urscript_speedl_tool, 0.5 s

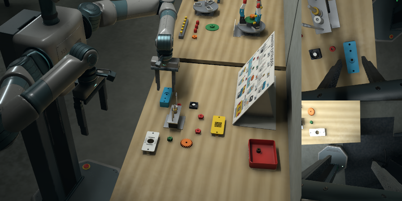R -240 970 1113, 0 100 0, -40 0 -92, 128. L 15 1259 1654, 0 100 0, -98 0 22, 62. Base. Camera 1333, -3 63 78, 100 5 0

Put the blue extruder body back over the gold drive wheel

speedl(in_tool([0.000, 0.000, 0.000, 0.00, 0.00, 0.00]), a=5) # right
rq_move(0) # right
speedl(in_tool([0.000, 0.000, 0.017, 0.00, 0.00, 0.00]), a=5) # left
rq_move(131) # left
set_base([0.000, 0.000, 0.000])
